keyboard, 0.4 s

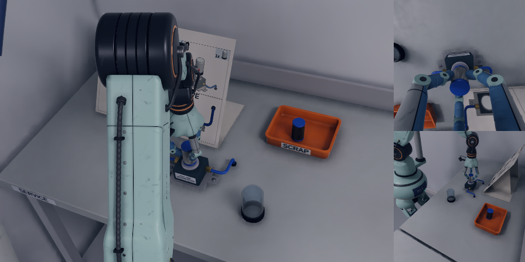R -101 822 758, 0 100 0, -48 0 88, 27, tips 0 -20 145, 18 11 146, -20 11 145. Base. Camera 917, -7 70 71, 100 10 0

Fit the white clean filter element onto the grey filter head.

> a1 f2 x15 index 0 -1 0 middle 1 1 1
